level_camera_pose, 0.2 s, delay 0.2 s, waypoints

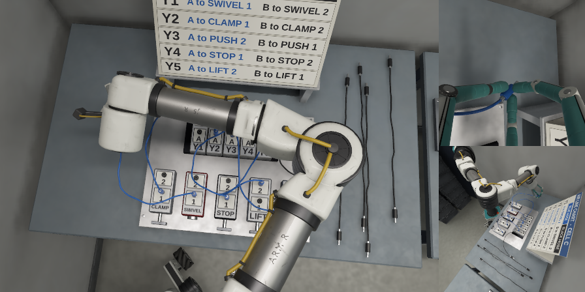R -255 906 342, -26 83 49, 58 -27 77, 9, tips 0 -12 199, 7 4 198, -11 6 199. Base. Camera 1083, -1 97 24, 100 1 0
R436726336474583549558473577009t500500500i500500500m500500500 B500500500

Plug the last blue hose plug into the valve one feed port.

R452719330478586546561475575000t500502499m503496499
